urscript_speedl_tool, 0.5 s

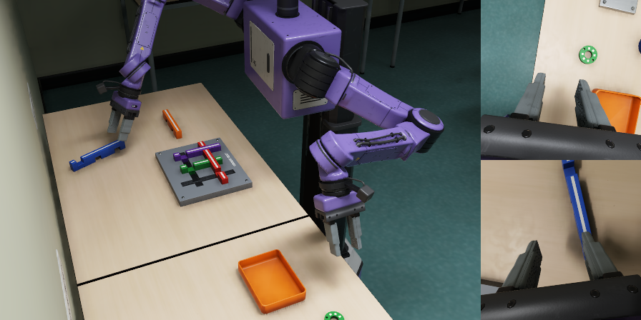R -406 849 1403, -34 89 -29, -64 0 77, 56. L 207 802 833, 16 91 -39, -92 0 -38, 42. Base. Camera 936, -1 57 82, 100 3 0

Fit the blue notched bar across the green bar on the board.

speedl(in_tool([0.023, 0.040, 0.036, 0.03, 0.00, -0.05]), a=5) # right
rq_move(104) # right
speedl(in_tool([0.000, 0.000, 0.000, 0.00, 0.00, 0.00]), a=5) # left
rq_move(141) # left
set_base([0.000, 0.000, 0.000])
